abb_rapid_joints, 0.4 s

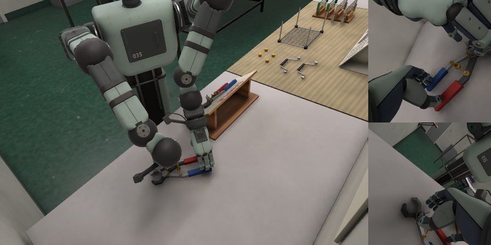R joints 110 -7 9 60 -17 -86 -151, 489 -104 46, -1 1 -100, -100 0 1, 36, tips 13 15 105, 17 64 105, 3 63 106, -10 64 102. L joints 121 -4 38 106 36 19 6, 507 19 26, 0 1 -100, -99 13 0, 37, tips 12 -14 104, 18 -64 105, 3 -64 105, -10 -65 102. Torso joints 729. Base. Camera 966 -157 675, -69 21 -69, 39 92 -11
T_ROB_R: MoveAbsJ [109.9,-6.7,9.4,60.1,-17.3,-86.1,-151.4], vmax, fine, tool0;
T_ROB_R: g_MoveTo 35.7;
T_ROB_R: Set_thumb [12.7,15.0,104.8];
T_ROB_R: Set_index [17.3,63.7,105.1];
T_ROB_R: Set_middle [3.4,62.9,105.5];
T_ROB_R: Set_ring [-10.3,63.6,101.9];
T_ROB_L: MoveAbsJ [121.0,-4.1,37.5,105.5,35.7,18.9,6.4], vmax, fine, tool0;
T_ROB_L: g_MoveTo 37.2;
T_ROB_L: Set_thumb [12.5,-14.2,104.4];
T_ROB_L: Set_index [17.6,-64.4,105.1];
T_ROB_L: Set_middle [3.4,-63.6,105.1];
T_ROB_L: Set_ring [-10.4,-64.8,102.2];
Set_torso [729.3];
Set_base [0.0,0.0,0.0];

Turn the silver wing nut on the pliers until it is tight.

T_ROB_R: MoveAbsJ [108.2,-10.6,4.1,56.1,-27.4,-89.2,-152.0], vmax, fine, tool0;
T_ROB_R: g_MoveTo 36.0;
T_ROB_R: Set_thumb [12.2,15.2,104.3];
T_ROB_R: Set_index [17.2,63.6,105.1];
T_ROB_R: Set_middle [3.4,63.2,105.7];
T_ROB_R: Set_ring [-10.3,63.3,102.1];
T_ROB_L: MoveAbsJ [119.7,-4.5,36.9,105.0,35.5,19.3,6.3], vmax, fine, tool0;
T_ROB_L: g_MoveTo 35.2;
T_ROB_L: Set_thumb [14.4,-17.0,104.3];
T_ROB_L: Set_index [17.6,-66.4,105.4];
T_ROB_L: Set_middle [3.4,-64.6,105.2];
T_ROB_L: Set_ring [-10.4,-64.7,102.2];
Set_base [0.1,0.0,0.0];
